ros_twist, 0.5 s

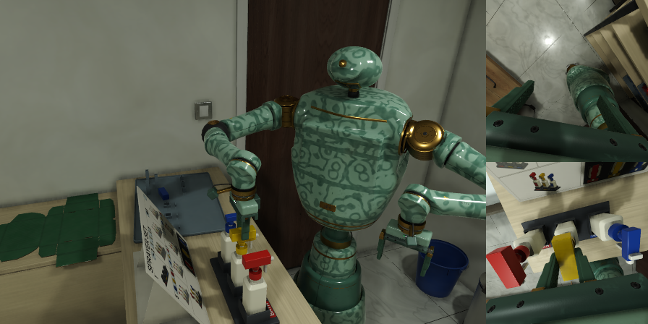R 508 -111 1070, 0 0 -100, -59 -81 0, 27. L 270 282 991, 0 0 -100, 0 -100 0, 110. Base. Camera 1215 376 1694, -74 -52 -42, -58 82 1

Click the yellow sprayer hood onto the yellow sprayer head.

right_twist: {linear: {x: 0.000, y: -0.002, z: -0.018}, angular: {x: 0.00, y: 0.00, z: 0.00}}
right_gripper: {position: 0.000}
left_twist: {linear: {x: 0.000, y: 0.000, z: 0.000}, angular: {x: 0.00, y: 0.00, z: 0.00}}
left_gripper: {position: 0.110}
cmd_vel: {linear: {x: 0.000, y: 0.000}, angular: {z: 0.000}}
